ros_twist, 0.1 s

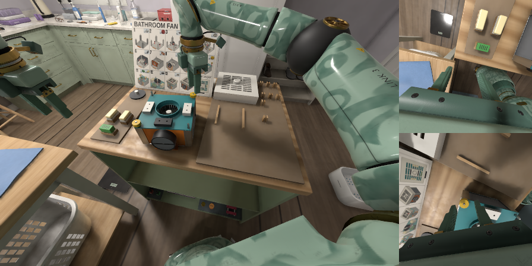R 612 -132 1001, 0 -1 -100, -99 -15 1, 41. L 578 283 1014, 0 0 -100, -47 -88 0, 60. Base. Head -17 50. Camera 186 -22 1263, 61 -19 -77, -29 -96 0

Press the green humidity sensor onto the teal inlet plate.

right_twist: {linear: {x: -0.064, y: -0.140, z: 0.032}, angular: {x: 0.00, y: 0.01, z: 0.57}}
right_gripper: {position: 0.041}
left_twist: {linear: {x: 0.000, y: 0.000, z: 0.000}, angular: {x: 0.00, y: 0.00, z: 0.00}}
left_gripper: {position: 0.060}
cmd_vel: {linear: {x: 0.000, y: 0.000}, angular: {z: 0.00}}
head: {pan: 0.00, tilt: 0.00}
